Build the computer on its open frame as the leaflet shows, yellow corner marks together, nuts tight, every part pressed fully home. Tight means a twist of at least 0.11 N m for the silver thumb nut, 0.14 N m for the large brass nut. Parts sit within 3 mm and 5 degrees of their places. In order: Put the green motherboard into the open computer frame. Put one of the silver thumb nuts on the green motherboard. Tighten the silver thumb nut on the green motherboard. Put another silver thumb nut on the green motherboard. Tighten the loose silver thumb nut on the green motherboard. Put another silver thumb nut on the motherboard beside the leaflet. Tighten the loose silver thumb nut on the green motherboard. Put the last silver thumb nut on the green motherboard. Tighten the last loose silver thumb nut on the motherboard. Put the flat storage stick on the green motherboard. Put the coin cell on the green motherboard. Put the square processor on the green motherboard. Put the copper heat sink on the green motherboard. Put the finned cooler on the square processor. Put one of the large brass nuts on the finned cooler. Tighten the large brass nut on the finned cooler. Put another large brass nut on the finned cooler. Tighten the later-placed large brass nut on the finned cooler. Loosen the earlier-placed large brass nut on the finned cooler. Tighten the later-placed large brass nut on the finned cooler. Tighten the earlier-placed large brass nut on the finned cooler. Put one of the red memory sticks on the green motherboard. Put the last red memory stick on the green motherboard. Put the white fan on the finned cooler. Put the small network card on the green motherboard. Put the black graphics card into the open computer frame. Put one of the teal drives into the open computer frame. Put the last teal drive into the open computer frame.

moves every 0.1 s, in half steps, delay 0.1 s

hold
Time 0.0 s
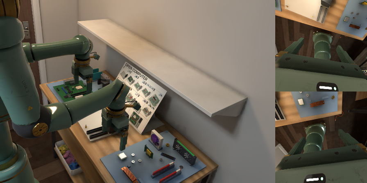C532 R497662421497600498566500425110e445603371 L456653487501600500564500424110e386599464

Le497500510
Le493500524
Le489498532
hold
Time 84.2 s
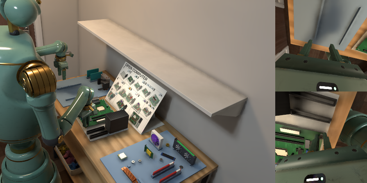C532 R451732518498600502447501415015e426694453 L397711608501600500564500424058e327668591

hold
hold
hold
R502500499500498500514
R502500499500498500509
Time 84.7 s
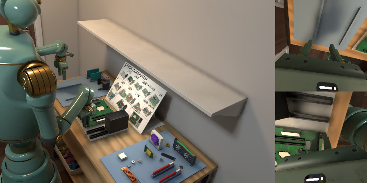C532 R451732518498600502443501418015e425694454 L397711608501600500564500424058e327668591

hold
R498500501
hold
hold
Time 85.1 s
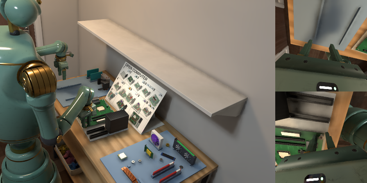C532 R451732518498600502443501418029e425694454 L397711608501600500564500423058e327668591

R500498500500500500505
hold
hold
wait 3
R497500499500478500500e501500497
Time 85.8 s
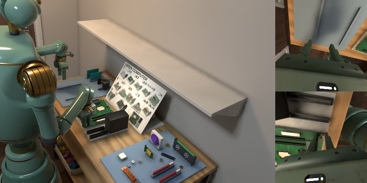C532 R451732518498600502443501418024e425694454 L397711608501600500564500424058e327668591

R497500499500452500500e507500495
R500500500500426500500
R503498501500406500500e567498478
R502500499500396500500
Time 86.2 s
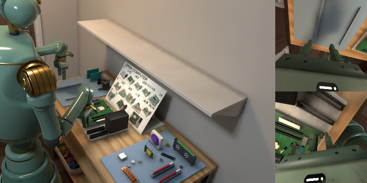C532 R451732518498600501483501401024e428694452 L397711608501600500564500424058e327668591

R500500500498396501500e574490481
R500498500498396501500
R499498498498396501500
R499500498498396501500
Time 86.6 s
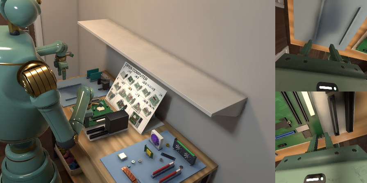C532 R453731518499600498559499419024e444692449 L397711608501600500564500424058e327668591

R500500500499396503500
R500500500499396503500
R499500498500394500500
R499500498500394500500
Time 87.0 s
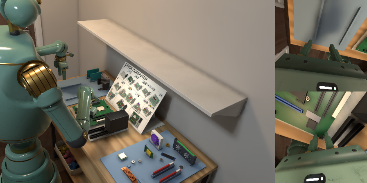C532 R453732518500600496599499486024e455689448 L397711608501600500564500423058e327668591

R500498500498396501500
R500500500498396501500
R500500500500396500500e522488502
R500500500500394500500
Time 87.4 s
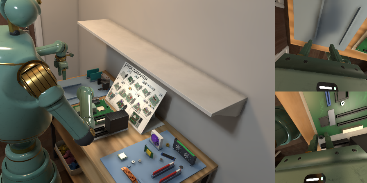C532 R453732519503600497579499562024e463685448 L397711608501600500564500424058e327668591

R500498500500394500500
R500498500498396501500
R499500498498396501500e518488502
R499500498500396500500
